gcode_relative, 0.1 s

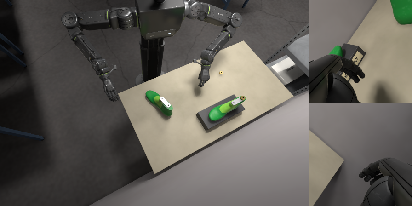R 442 -364 232, 34 7 -94, 92 19 34, 73, tips 12 -4 105, 17 81 106, 3 82 105, -11 82 102, -23 82 89. L 412 248 126, 1 0 -100, -98 20 -1, 47, tips 12 -9 105, 20 -69 105, 6 -69 105, -8 -34 55, -18 -33 50. Base. Camera 875 -235 1099, -35 11 -93, 22 97 3

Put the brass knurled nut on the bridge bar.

T1 G91 G1 X0.0 Y0.0 Z0.0 A0.0 B0.0 C0.0 S72.6
T2 G91 G1 X-7.3 Y22.0 Z-5.3 A-0.1 B-0.1 C3.5 S47.2
